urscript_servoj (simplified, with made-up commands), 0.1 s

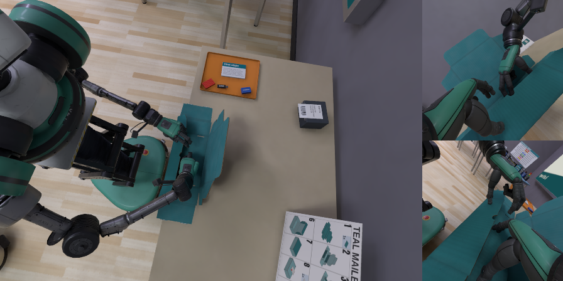R joints 39 26 -54 79 78 -64 -65, 446 -27 794, 2 5 -100, -6 100 5, 96, tips 15 -16 120, 24 104 125, 6 106 125, -10 40 66, -21 39 60. L joints -25 5 -15 120 2 -23 -4, 404 80 837, 50 -16 -85, -81 25 -53, 62, tips 14 -8 125, 23 -85 125, 6 -85 125, -10 -40 66, -21 -39 60. Torso joints 318. Base. Camera 538 -208 1756, -1 33 -94, 98 17 5
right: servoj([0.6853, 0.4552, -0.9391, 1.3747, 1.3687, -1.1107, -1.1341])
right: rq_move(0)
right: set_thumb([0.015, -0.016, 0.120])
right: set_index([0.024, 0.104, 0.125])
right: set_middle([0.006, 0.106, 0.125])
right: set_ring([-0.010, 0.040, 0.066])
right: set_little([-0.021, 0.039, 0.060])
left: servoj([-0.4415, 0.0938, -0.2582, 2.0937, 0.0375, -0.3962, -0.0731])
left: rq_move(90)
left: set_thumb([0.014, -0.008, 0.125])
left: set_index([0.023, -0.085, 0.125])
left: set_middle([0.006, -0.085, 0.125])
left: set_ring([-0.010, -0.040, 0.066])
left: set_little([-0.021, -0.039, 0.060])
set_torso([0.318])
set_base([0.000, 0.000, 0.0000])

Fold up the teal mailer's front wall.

right: servoj([0.6962, 0.4393, -0.9636, 1.3374, 1.3483, -1.1309, -1.1377])
right: rq_move(12)
right: set_thumb([0.014, -0.016, 0.120])
right: set_index([0.024, 0.106, 0.124])
right: set_middle([0.010, 0.097, 0.127])
right: set_ring([-0.010, 0.040, 0.067])
left: servoj([-0.4222, 0.1067, -0.2633, 2.0607, 0.0508, -0.3590, -0.0736])
left: rq_move(130)
left: set_thumb([0.015, -0.027, 0.123])
set_base([0.000, 0.000, 0.0003])
